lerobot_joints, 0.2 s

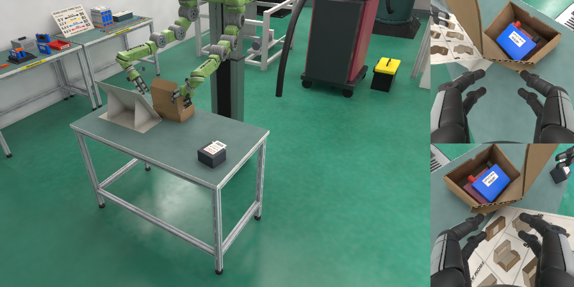R joints 10 49 25 15 77 -118 -15, 676 -151 186, -1 61 -79, 69 58 44, 60, tips 19 -38 147, 18 38 147, -18 38 147, -18 -38 147. L joints 10 44 30 16 78 -119 -13, 671 144 186, 0 -62 -79, -70 56 -44, 60, tips 19 38 146, 18 -38 146, -18 -38 147, -18 38 146. Torso joints 764. Base. Camera 2087 1402 1182, -67 -47 -58, -56 83 -3
{"right_j1.pos": 10.2, "right_j2.pos": 49.1, "right_j3.pos": 24.7, "right_j4.pos": 15.4, "right_j5.pos": 77.2, "right_j6.pos": -118.3, "right_j7.pos": -15.2, "right_grip.pos": 47, "right_thumb_x.pos": 18.8, "right_thumb_y.pos": -37.9, "right_thumb_z.pos": 146.6, "right_index_x.pos": 18.4, "right_index_y.pos": 37.9, "right_index_z.pos": 146.8, "right_middle_x.pos": -18.4, "right_middle_y.pos": 37.7, "right_middle_z.pos": 146.9, "right_ring_x.pos": -18.4, "right_ring_y.pos": -38.0, "right_ring_z.pos": 146.9, "left_j1.pos": 9.8, "left_j2.pos": 44.5, "left_j3.pos": 30.2, "left_j4.pos": 15.8, "left_j5.pos": 77.9, "left_j6.pos": -118.6, "left_j7.pos": -12.9, "left_grip.pos": 47, "left_thumb_x.pos": 18.8, "left_thumb_y.pos": 38.1, "left_thumb_z.pos": 146.3, "left_index_x.pos": 18.4, "left_index_y.pos": -37.6, "left_index_z.pos": 146.4, "left_middle_x.pos": -18.4, "left_middle_y.pos": -37.9, "left_middle_z.pos": 146.8, "left_ring_x.pos": -18.4, "left_ring_y.pos": 38.1, "left_ring_z.pos": 146.5, "t1.pos": 764.5, "forward.pos": 0.0, "left.pos": 0.0, "turn_left.pos": 0.0}

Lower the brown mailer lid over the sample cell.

{"right_j1.pos": 10.3, "right_j2.pos": 48.8, "right_j3.pos": 24.9, "right_j4.pos": 15.6, "right_j5.pos": 77.1, "right_j6.pos": -118.2, "right_j7.pos": -15.3, "right_grip.pos": 48, "right_thumb_x.pos": 18.8, "right_thumb_y.pos": -37.7, "right_thumb_z.pos": 146.7, "right_index_x.pos": 18.4, "right_index_y.pos": 38.2, "right_index_z.pos": 146.8, "right_middle_x.pos": -18.4, "right_middle_y.pos": 36.9, "right_middle_z.pos": 146.2, "right_ring_x.pos": -18.4, "right_ring_y.pos": -38.1, "right_ring_z.pos": 147.1, "left_j1.pos": 9.7, "left_j2.pos": 43.9, "left_j3.pos": 30.6, "left_j4.pos": 16.2, "left_j5.pos": 77.6, "left_j6.pos": -118.2, "left_j7.pos": -13.0, "left_grip.pos": 47, "left_thumb_x.pos": 18.8, "left_thumb_y.pos": 37.7, "left_thumb_z.pos": 146.7, "left_index_x.pos": 18.4, "left_index_y.pos": -37.2, "left_index_z.pos": 146.3, "left_middle_x.pos": -18.4, "left_middle_y.pos": -37.8, "left_middle_z.pos": 146.9, "left_ring_x.pos": -18.4, "left_ring_y.pos": 37.5, "left_ring_z.pos": 146.4, "t1.pos": 764.5, "forward.pos": 0.0, "left.pos": 0.1, "turn_left.pos": 0.0}
